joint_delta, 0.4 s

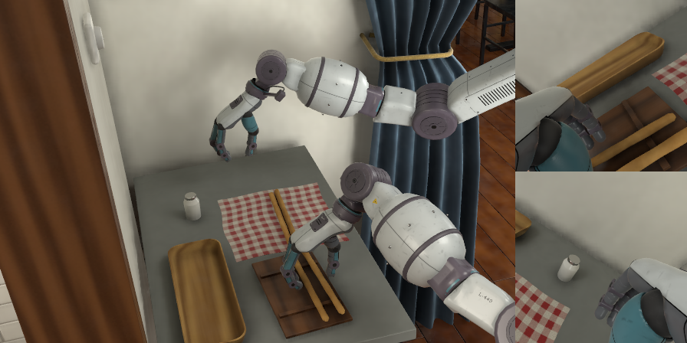R joints 63 18 -7 66 30 -77 -16, 922 -329 968, 0 0 -100, 96 27 0, 39, tips 22 28 153, 30 88 155, 6 88 154. L joints 55 28 -51 105 11 -95 70, 715 98 894, 2 1 -100, -93 -37 -2, 61, tips 21 -17 153, 30 -99 155, 6 -99 155. Torso joints 526. Base. Camera 653 1311 1912, 11 -85 -52, -99 -8 -9

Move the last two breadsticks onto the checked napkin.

Rt500501500i500500500m500500500 L494500498496495508502499t500500500i500500500m500500500
